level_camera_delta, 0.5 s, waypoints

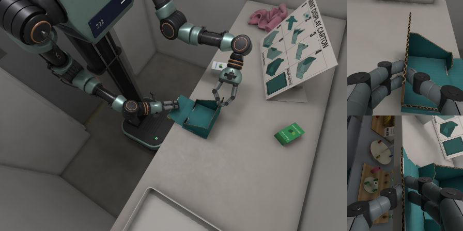R -65 769 442, 84 44 31, 53 -79 -29, 0, tips 0 -7 144, 12 6 145, -12 9 146. L 137 654 377, -33 64 -69, -90 1 44, 0, tips 0 7 144, 12 -7 146, -12 -7 146. Base. Camera 796, -9 89 45, 100 10 0

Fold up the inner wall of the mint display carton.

R520487488526500546500t500520490i500485493m500486494 L499503501501500501501t500483490i500516492m500518490 B500500500
